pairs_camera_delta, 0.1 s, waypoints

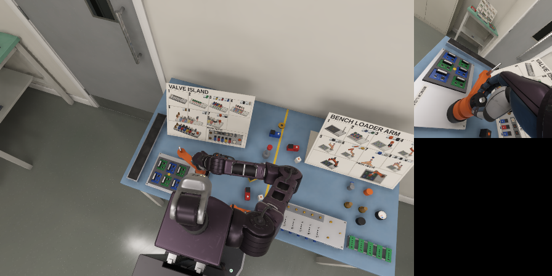R -34 126 1164, 3 41 91, -75 -60 29, 27, tips 13 19 104, 20 58 105, 5 59 105, -9 36 47, -19 35 42. Base. Camera 2076, -3 -41 -91

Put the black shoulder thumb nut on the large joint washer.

position x=+1 y=+0 z=+0 rotation rx=+0.1 ry=+0.3 rz=-0.6 grip=-14 thumb thumb_x=+1 thumb_y=+2 thumb_z=+0 index index_x=-1 index_y=-1 index_z=+0 middle middle_x=+0 middle_y=-1 middle_z=+0 ring ring_x=+0 ring_y=+0 ring_z=+0 little little_x=+1 little_y=-1 little_z=+1 | base forward=+0 left=+0 turn_left=+0.0
